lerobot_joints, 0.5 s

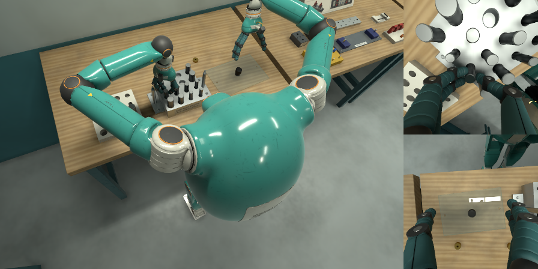R joints 74 68 -48 102 110 -115 -33, 372 -273 1047, -34 1 -94, 2 100 0, 126, tips 0 -75 146, 12 74 147, -12 74 147. L joints 83 55 -66 119 -90 92 -54, 371 122 967, 0 0 -100, -72 -70 0, 15, tips 0 17 145, 12 -13 146, -12 -17 146. Torso joints 486. Base. Camera -211 302 1771, 37 -26 -89, -43 -90 8
{"right_j1.pos": 74.4, "right_j2.pos": 68.3, "right_j3.pos": -47.9, "right_j4.pos": 102.1, "right_j5.pos": 109.7, "right_j6.pos": -115.3, "right_j7.pos": -33.5, "right_grip.pos": 100, "right_thumb_x.pos": 0.0, "right_thumb_y.pos": -74.9, "right_thumb_z.pos": 145.6, "right_index_x.pos": 11.5, "right_index_y.pos": 73.7, "right_index_z.pos": 146.7, "right_middle_x.pos": -11.5, "right_middle_y.pos": 73.7, "right_middle_z.pos": 146.7, "left_j1.pos": 83.0, "left_j2.pos": 54.8, "left_j3.pos": -66.2, "left_j4.pos": 119.1, "left_j5.pos": -89.6, "left_j6.pos": 91.8, "left_j7.pos": -54.2, "left_grip.pos": 12, "left_thumb_x.pos": 0.0, "left_thumb_y.pos": 17.4, "left_thumb_z.pos": 144.6, "left_index_x.pos": 11.5, "left_index_y.pos": -12.5, "left_index_z.pos": 145.5, "left_middle_x.pos": -11.5, "left_middle_y.pos": -17.0, "left_middle_z.pos": 146.2, "t1.pos": 485.8, "forward.pos": 0.0, "left.pos": 0.0, "turn_left.pos": 0.0}

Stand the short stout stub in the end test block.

{"right_j1.pos": 74.4, "right_j2.pos": 68.2, "right_j3.pos": -48.0, "right_j4.pos": 102.1, "right_j5.pos": 109.7, "right_j6.pos": -115.3, "right_j7.pos": -33.4, "right_grip.pos": 100, "right_thumb_x.pos": 0.0, "right_thumb_y.pos": -74.9, "right_thumb_z.pos": 145.6, "right_index_x.pos": 11.5, "right_index_y.pos": 73.6, "right_index_z.pos": 146.8, "right_middle_x.pos": -11.5, "right_middle_y.pos": 73.6, "right_middle_z.pos": 146.8, "left_j1.pos": 87.5, "left_j2.pos": 61.9, "left_j3.pos": -60.0, "left_j4.pos": 116.0, "left_j5.pos": -80.4, "left_j6.pos": 97.7, "left_j7.pos": -61.6, "left_grip.pos": 21, "left_thumb_x.pos": 0.0, "left_thumb_y.pos": 22.7, "left_thumb_z.pos": 145.6, "left_index_x.pos": 11.5, "left_index_y.pos": -21.5, "left_index_z.pos": 146.5, "left_middle_x.pos": -11.5, "left_middle_y.pos": -21.0, "left_middle_z.pos": 146.2, "t1.pos": 486.0, "forward.pos": 0.0, "left.pos": 0.0, "turn_left.pos": 0.0}
